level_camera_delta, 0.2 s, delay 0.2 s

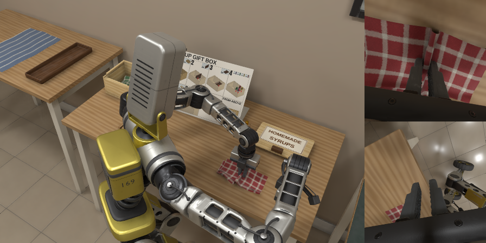R 342 989 667, 0 100 0, -67 0 -74, 15. L 252 1136 930, 1 100 0, 86 0 -51, 11. Base. Camera 1150, 0 67 74, 100 0 0

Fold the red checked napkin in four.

R500500500 L500497500500500500497 B500500500
